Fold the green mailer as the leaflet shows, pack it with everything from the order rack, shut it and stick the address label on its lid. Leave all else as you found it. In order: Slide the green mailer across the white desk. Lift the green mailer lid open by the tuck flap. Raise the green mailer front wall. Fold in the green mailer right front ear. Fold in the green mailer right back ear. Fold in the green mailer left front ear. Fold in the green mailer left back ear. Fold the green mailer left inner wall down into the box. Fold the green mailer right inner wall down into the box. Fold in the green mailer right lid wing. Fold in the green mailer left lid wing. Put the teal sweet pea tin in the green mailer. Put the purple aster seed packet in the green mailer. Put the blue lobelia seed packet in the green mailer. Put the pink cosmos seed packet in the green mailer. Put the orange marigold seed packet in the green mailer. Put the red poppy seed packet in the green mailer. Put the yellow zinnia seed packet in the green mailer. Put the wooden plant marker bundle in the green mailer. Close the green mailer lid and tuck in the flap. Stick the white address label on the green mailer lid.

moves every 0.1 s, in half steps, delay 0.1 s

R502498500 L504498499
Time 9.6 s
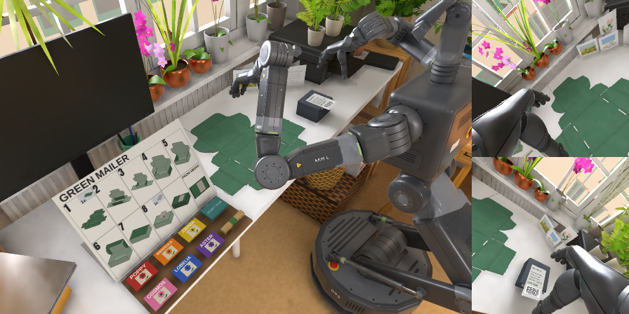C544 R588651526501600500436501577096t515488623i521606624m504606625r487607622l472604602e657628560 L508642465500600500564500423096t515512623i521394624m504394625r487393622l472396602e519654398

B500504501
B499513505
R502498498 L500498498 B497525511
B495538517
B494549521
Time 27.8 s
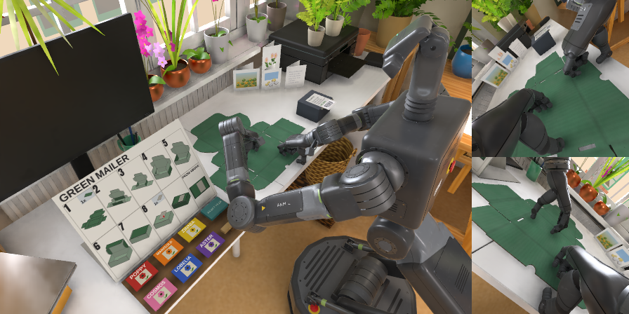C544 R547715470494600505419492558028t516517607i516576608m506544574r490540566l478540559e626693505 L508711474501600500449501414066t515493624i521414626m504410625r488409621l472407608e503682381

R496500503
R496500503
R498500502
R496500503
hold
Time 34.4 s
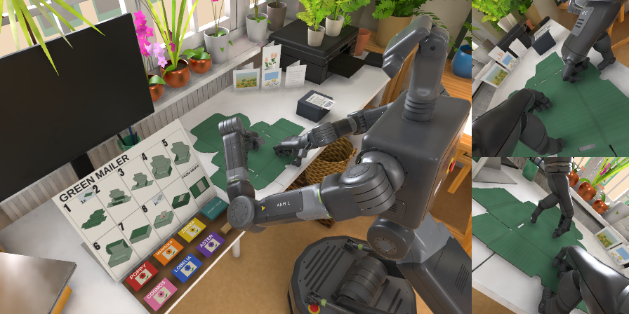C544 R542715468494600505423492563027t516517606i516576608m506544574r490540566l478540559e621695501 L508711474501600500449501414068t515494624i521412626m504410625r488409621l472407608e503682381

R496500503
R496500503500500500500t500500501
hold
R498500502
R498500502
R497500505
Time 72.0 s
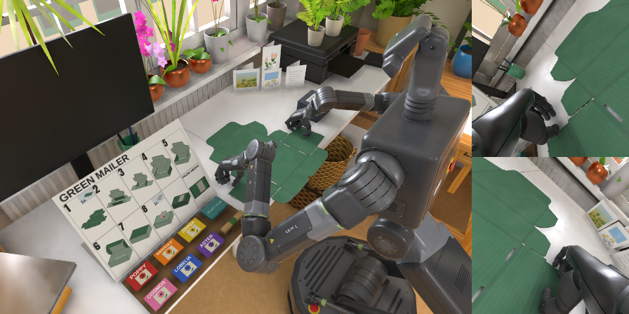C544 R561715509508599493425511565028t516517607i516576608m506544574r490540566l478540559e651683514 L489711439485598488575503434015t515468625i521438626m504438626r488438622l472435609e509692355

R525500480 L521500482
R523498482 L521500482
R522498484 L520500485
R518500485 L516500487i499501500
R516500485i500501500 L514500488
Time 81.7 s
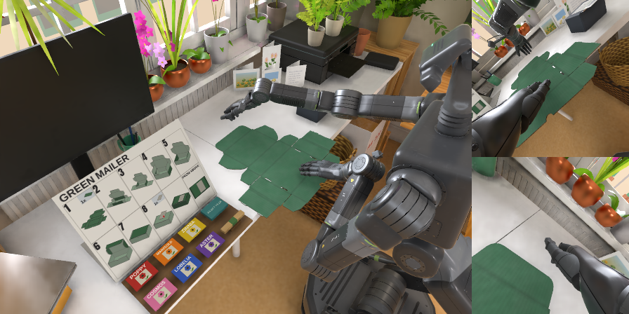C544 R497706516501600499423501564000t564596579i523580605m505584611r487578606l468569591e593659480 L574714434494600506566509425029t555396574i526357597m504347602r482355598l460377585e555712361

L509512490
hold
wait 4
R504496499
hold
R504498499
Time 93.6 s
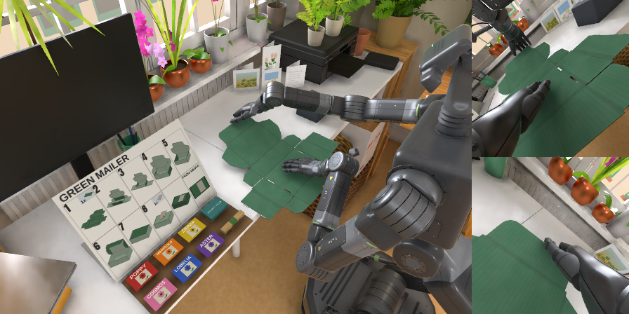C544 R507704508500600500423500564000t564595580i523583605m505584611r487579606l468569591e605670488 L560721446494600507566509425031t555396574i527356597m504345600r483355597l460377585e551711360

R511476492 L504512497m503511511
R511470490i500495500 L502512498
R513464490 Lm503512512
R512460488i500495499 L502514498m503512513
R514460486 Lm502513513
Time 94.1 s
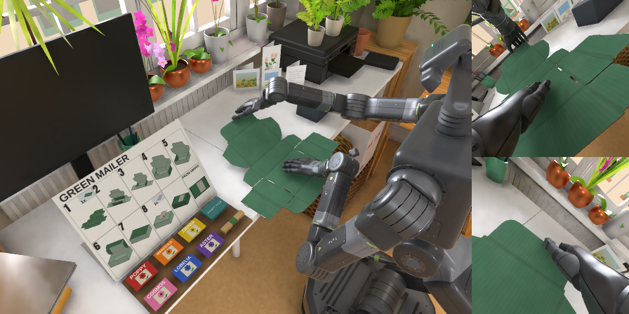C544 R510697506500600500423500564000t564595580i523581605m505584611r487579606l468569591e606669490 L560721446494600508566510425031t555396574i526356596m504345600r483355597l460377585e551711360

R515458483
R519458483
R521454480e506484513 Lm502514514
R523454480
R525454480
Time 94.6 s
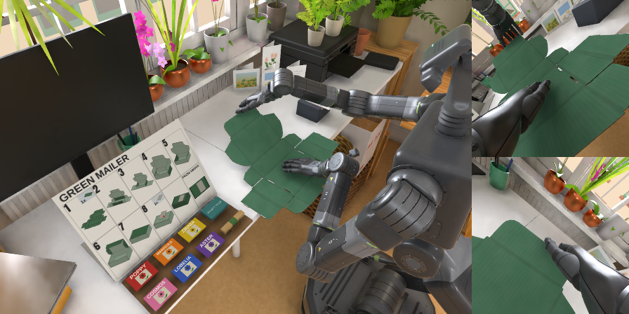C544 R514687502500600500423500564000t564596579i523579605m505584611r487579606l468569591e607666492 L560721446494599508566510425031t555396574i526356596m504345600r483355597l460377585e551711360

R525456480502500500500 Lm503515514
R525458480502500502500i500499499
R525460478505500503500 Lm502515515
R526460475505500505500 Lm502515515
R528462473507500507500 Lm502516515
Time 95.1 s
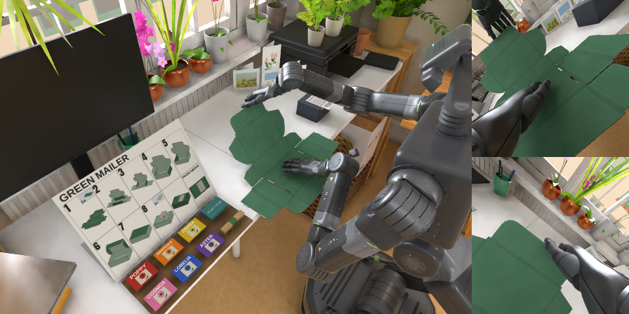C544 R519677497498600502423497564000t564596580i523579605m505584611r487578606l468569591e609665494 L560721446494599508566510425031t555396574i526356596m504345600r483355597l460377585e551711360

R530464473507500507500i500501500
R532468472505500507500 Lm502516515
R532470470505500505500 Lm502516515
R532474472505500505500 Lm502516516
R530478475505500505500 Lm502517516
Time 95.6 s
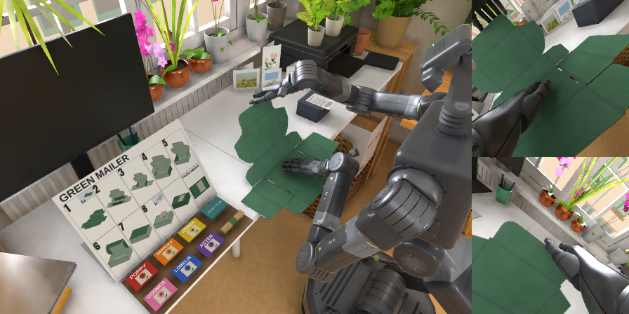C544 R526670491492599507424489564000t564596580i523580605m505584611r487579606l468569591e612666496 L560721446494599508566510425030t555396574i526356596m504346601r483355598l460377585e551711360

R527482479505500505500
R521484482
R516488487502500502500
R511492492
Lm502517516
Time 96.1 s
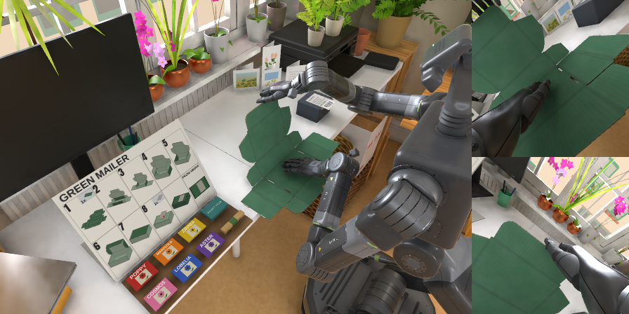C544 R531667487489599510424485564000t564596580i523580605m505584611r487579606l468569591e614667497 L560721446494599508566510425030t555396574i526356596m504346601r483356598l460377585e551711360

hold
hold
Ri500500501r500499500 Lm502518516
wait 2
R507494493500500502500
R512490486503500504500i500500499
R517488481
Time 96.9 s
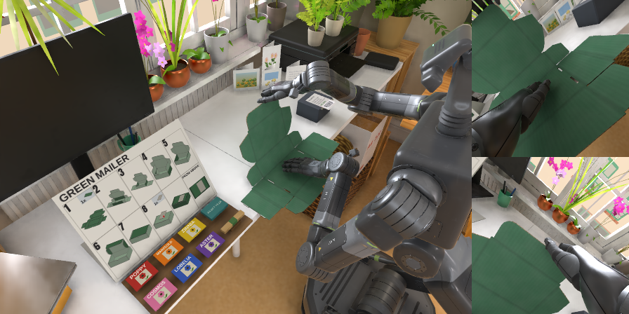C544 R532667486488599510424485564000t564596580i523580605m505584611r487579606l468569591e614667497 L560721446493599508566511425030t555396574i526356596m504346602r483356598l460377585e551711360

R521490480505500503500e505498505
R523490480505500503500 Lm502518516r500499500
R525490478505500505500
R523488478503500506500
R523490478503500504500 Lr500500499
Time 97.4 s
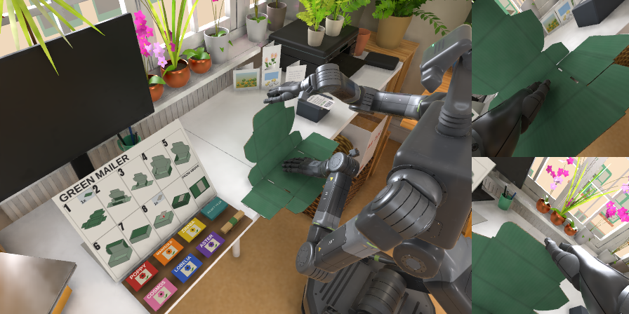C544 R537664482485598513425480563000t564596580i523581605m505584611r487579606l468569591e616667498 L560721446493599508566511425030t555396574i526356596m504346602r483355597l460377585e551711360

R521492482503500504500 Lr500501500
R518496485
R514498488502500502500r500498499
R511498490
hold
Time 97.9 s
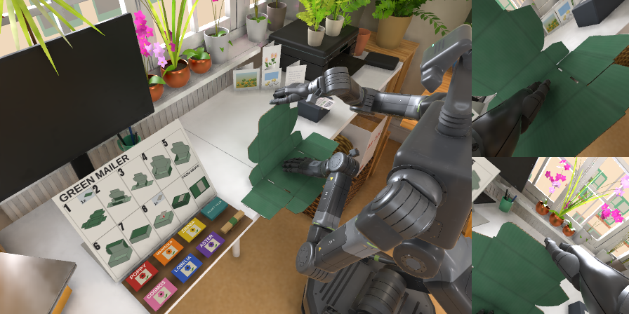C544 R541664478483597515425477562000t564596580i523581605m505584611r487578605l468569591e616668498 L560721446493599508566510425030t555396574i526356596m504346602r483356598l460377585e551711360

hold
Rr501499500
Lm502519516
hold
hold
Lm502519517
hold
Rr499500501
hold
hold
Rr500499500
hold
hold
Rr500499499
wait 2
R493500507
R487502516498500498500
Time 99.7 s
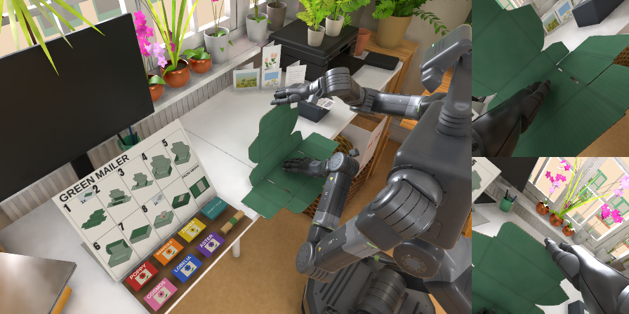C544 R541664478483597515425477562000t564596580i523581605m505584611r487578606l468569591e616668498 L560721446494599508566510425030t555396574i526356596m504347602r483356598l460377585e551711360

R478506524495500497500
R472508527495500495500 Lm502519518
R466510528495500495500
R464510530495502495500r501499500
R463512533493502493500 Lm502518516
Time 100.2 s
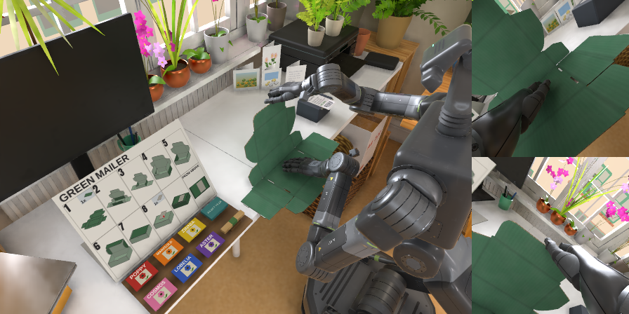C544 R536665483486598512425481563000t564596580i523581605m505584611r487578605l468569591e616668498 L560720446493599508566511425030t555396574i526356596m504346602r483356598l460377585e551711360

R463510533495500493500
R463502533495500495500e488482500
R466492530497500496500
R472476525r499500500
R479464518
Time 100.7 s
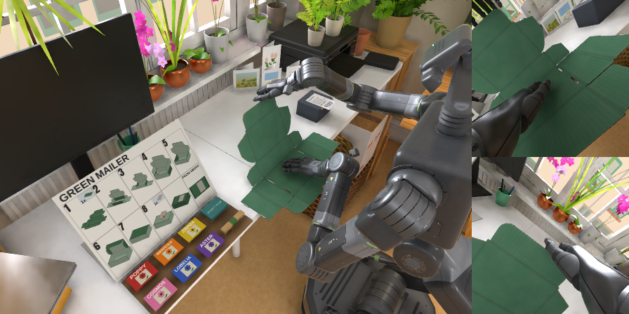C544 R527667491491599508424488564000t564596580i523581605m505584611r487578606l468569591e612664497 L560720446493599508566511425030t555396574i526356596m504347602r483356598l460377585e551711360

R487456510500500502500
R493458507r500501500
R496472503500500502500 Lm502518515
Lm502517515
R502498500 Lm502518515
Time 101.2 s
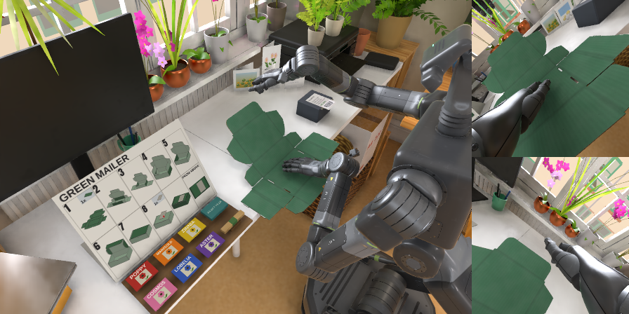C544 R524658493491599507424488564000t564596580i523581605m505584611r487578606l468569591e608658497 L560721446493599508566511425030t555396574i526356596m504347602r483356598l460377585e551711360

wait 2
Lm501519516
Lm501519517
Rt499501499i500506504m500503502r500500501 Lm501520517
Rt497504497i501528509m500520508r500509506l500503502 L505516495490500491500
Rt496505496i503549501m500542508r498532509l498517507 Lm502520518
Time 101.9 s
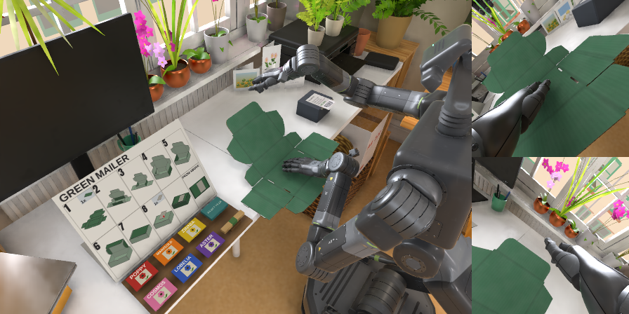C544 R524658494491599507424488564000t564596579i523585608m505586613r487579607l468569592e609658497 L560721446494599508566510425030t555396574i526356596m504347601r483356598l460377585e551711360

Rt498505496i503550489m500556493r497549502l495536505
Rt496504497i502532484m500545483r497548489l493542496
Rt494504499m500523485r498529486l495531489 Lm501519517
Rt495503499i501504495m500509492r499512490
Rt496502499r499506494l499506495
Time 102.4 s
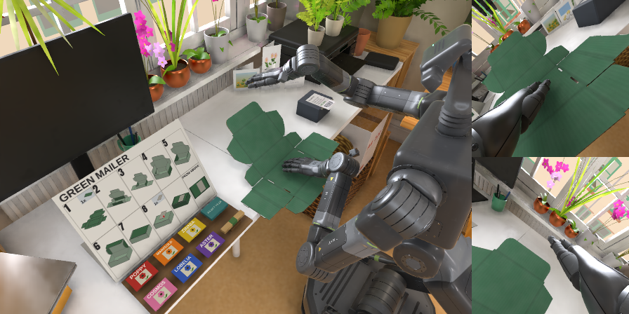C544 R524658494491599507424488564028t559603575i526642599m505650605r483638604l461615592e609658497 L560721446494599508566511426030t555396574i526356596m504346602r483356598l460377585e551711360

R502500502500498500500t499500500i500501499r500504496l499504496
R512506514500486500500t501499500l499503497
R525512528500474500500t501500501r500502499 Lm501520518
R535516539500466500500
R537516542500464500500 Lm501520518
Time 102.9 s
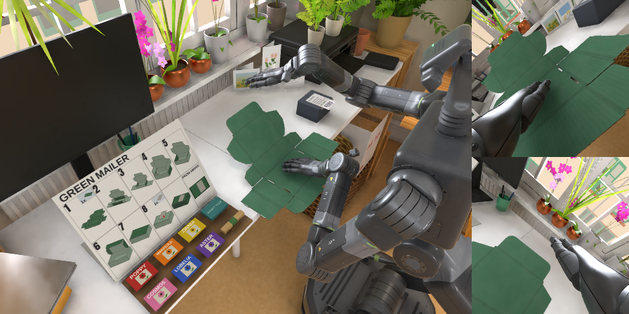C544 R526660496490599507419488558029t556604574i527643597m504653602r483645598l460623585e612660499 L560721446494599509566511426030t555396574i526356596m505346601r483356598l460377585e551711360

R535516543500464500500r500500499
R533518541500466500500r500501498
R533518541500464498500r500500499
R533520541500464498500
R533518541500464500500r500499501
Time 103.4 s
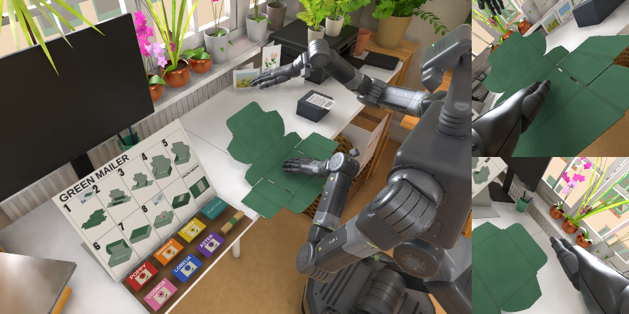C544 R534664506489599504406489532029t556604574i527643597m505653602r482646596l460623585e626664505 L560721446494599509566511426030t555396574i526356596m504346602r483356598l460377585e551711360

R535518541500466500500
R535516543500464500500
R535516541500464498500 Lm502520518
R535520541500464498500
R535522539500466498500
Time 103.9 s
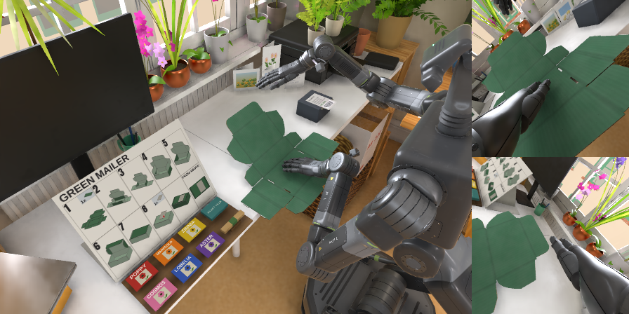C544 R543669516489599500401489500029t556604574i527643597m504653602r483645597l460623585e637665508 L560721446494599508566511426030t555396574i526356596m504346602r483356598l460377585e551711360

R529530540500464500500 Lm502520517
R521540539500464500500
R515550540500464500500
R511554541500464498500
R511554541500464500500
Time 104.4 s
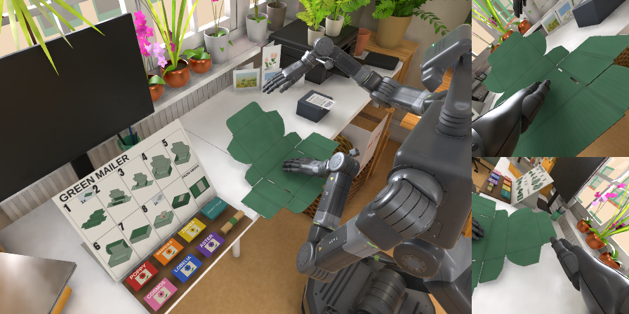C544 R549677525490599497404490474029t556604574i527643597m504653602r483645597l460623585e639666508 L560721446493599508566511426030t555396574i526356596m504347602r483356598l460377585e551711360

R511554541500464500500
R513554540500464500500
R513554540502464500500
R510554539502464500500 Lm503520517
R508554533502466500500
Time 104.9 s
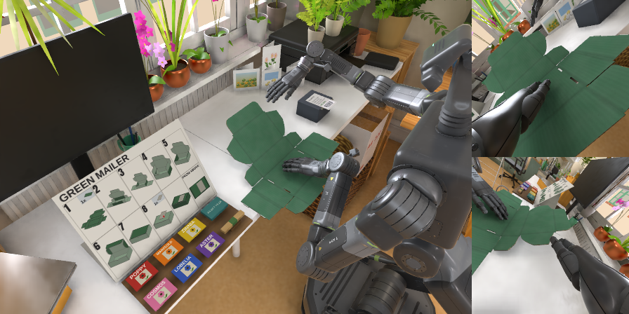C544 R552690535491599494416489447029t556604574i527643597m504653602r483645597l460623585e632663507 L560721446493599509566511426030t555396574i526356596m504347602r483356598l460377585e551711360

R496554511502474500500
R483556485502484500500
R470560464
R464556455 L503514495
R462546456
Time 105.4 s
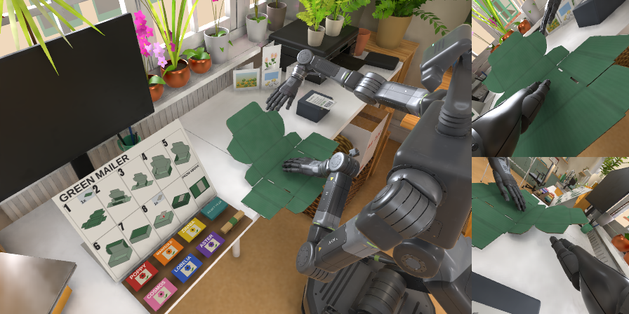C544 R549706535492599493428490432029t556604574i527643597m504653602r483645597l460623585e620661503 L560721446493599509566511426030t555396574i526356596m505347602r483356598l460377585e551711360

R465532459
R467522463 Lm502519516
R469520461
R469518462
R469520462 Lm502518516
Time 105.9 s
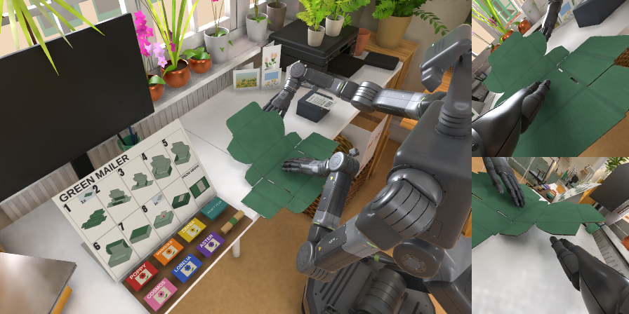C544 R541713526493600493427490432029t556604574i527643597m504653602r483645597l460623585e618667499 L560720446494599508566511426030t555396574i526356596m505347602r483356598l460377585e551711360

R469520462
R470520466
R480512477
R492504489
hold
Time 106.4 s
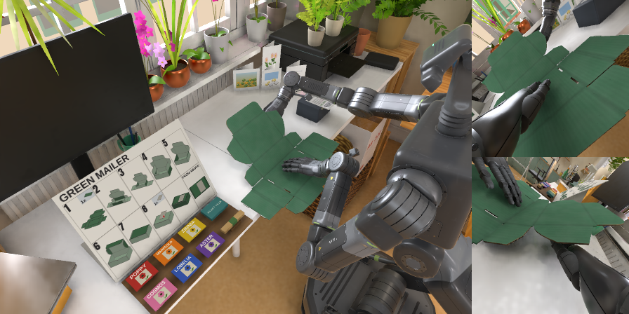C544 R535717519493600493427490432029t556604574i527643597m504653602r483645597l460623585e615669496 L560720446494599508566510426030t555396574i526356596m505347602r483356598l460377585e551711360

L505516495
hold
R504496497
R509492492e518504509 Lm502518516
R514486489500498500500
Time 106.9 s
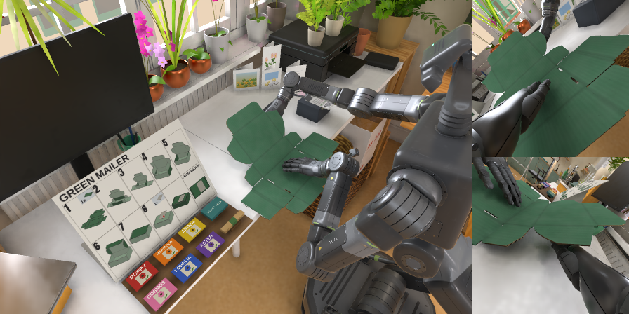C544 R535717518493599493427490432029t556604574i527643597m504653602r483645597l460623585e616670497 L560720446494599508566510426030t555396574i526356596m505347602r483356598l460377585e551711360

R516480489
R514478488498496500500
R512478486500496498500 Lm502518516
R511476482500494500500
R510476476500494500500
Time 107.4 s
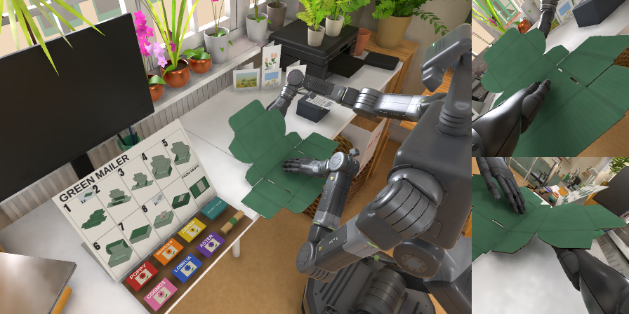C544 R538713515493600493429490430029t556604574i527643597m504653602r483645597l460623585e621671499 L560720446494599508566510426030t555396574i526356596m504347602r483356598l460377585e551711360

R510478474
R507480470500496500500
R509484470500494500500
R511484470500494500500
R512488472500494500500
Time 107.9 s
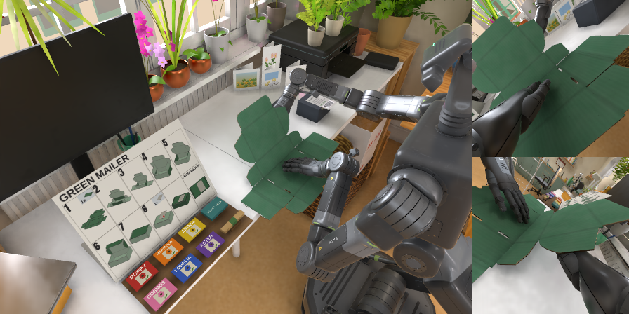C544 R540709509493599493432490427029t555604575i527643597m504653602r483645597l460623585e625674499 L560720446494599508566510426030t555396574i526356596m504347602r483356598l460377585e551711360

R512488472500494500500t501500499
R511488470
R511490470
R514492471t504499499
R514494471500498500500t504499499
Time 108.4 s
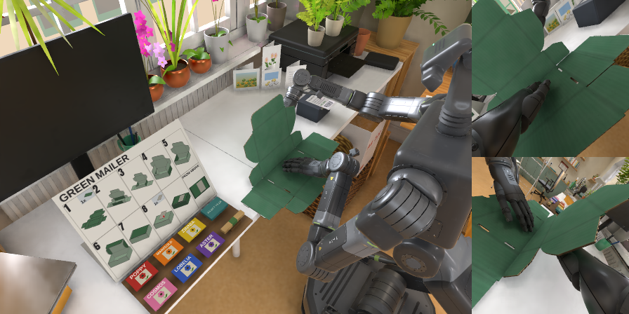C544 R543707503493600493434490425028t553605574i527643597m504653602r483645597l460623585e629677499 L560720446494599508566510426030t555396574i526356596m504347602r483356598l460377585e551711360

R514494473
R514494477
R515494481
R517494483
R517496483t504499500
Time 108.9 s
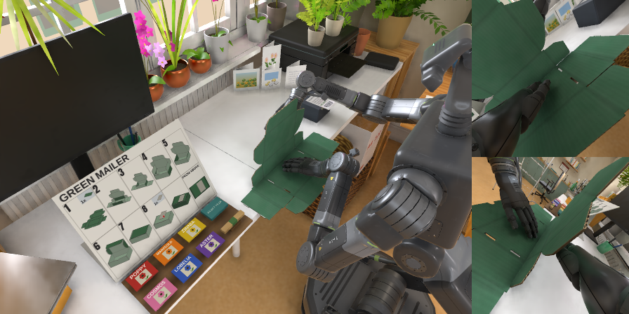C544 R547706498494599492435490425028t553605574i527643597m504653602r483645597l460623585e633679499 L560720446494599508566510426030t555396574i526356596m504347602r483356598l460377585e551711360

R517498483
R517500483t506498500
R519502483
R518504485t506498500
R516504487t506497500
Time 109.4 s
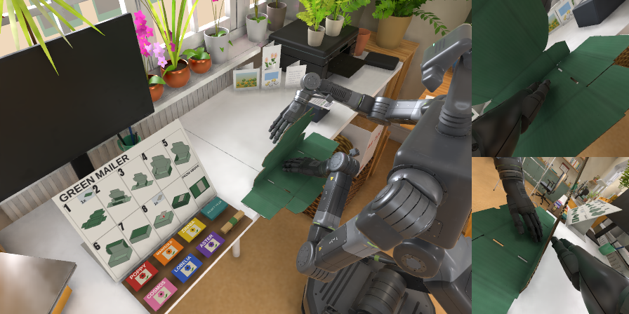C544 R550706495494599492435490425028t554605574i527643597m504653602r483645597l460623585e637681499 L560720446494599508566510426030t555396574i526356596m504347602r483356598l460377585e551711360

R514504489t506497500
R514504489
R514504489t506497500
R513504490t505498501
R511504490t503499501
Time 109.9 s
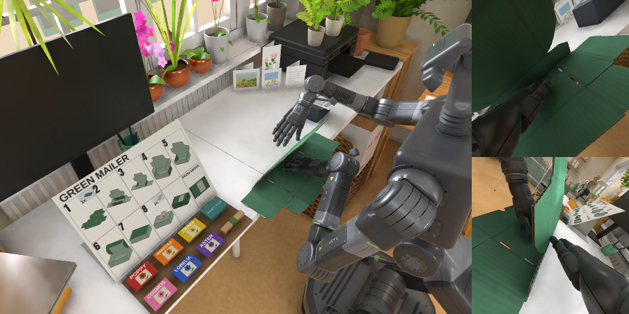C544 R554707492494599492434490425030t557603574i527643597m504653602r483645597l460623585e641683499 L560720446494599508566510426030t555396574i526356596m504347602r483356598l460377585e551711360

R509504490t503498501 Lm502518517
R509504490
R505504493t504498500
Rt503499500 Lm503517516
Rt502499500
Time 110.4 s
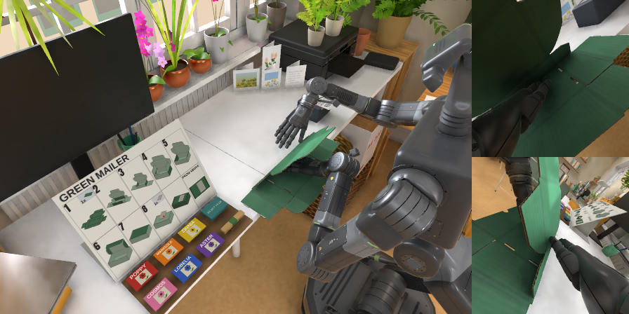C544 R555708491493599492435490425030t558603575i527643597m504653602r483645597l460623585e643684499 L560720446494599508566510426030t555396574i526356596m504346602r483356598l460377585e551711360

Rt500499500 Lm503517515
Rt501499500
Rt501499500
Rt499500500 Lm502518516
hold
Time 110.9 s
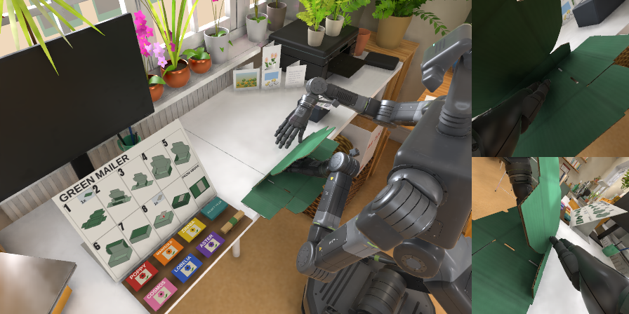C544 R555708491494599492435490425030t557603574i527643597m504653602r483645597l460623585e643684499 L560721446494599508566510426030t555396574i526356596m505346601r483356598l460377585e551711360

Rt501499500 Lm502519516
Rt501499500
Rt502498500
Rt503498500 Lm502519517
hold
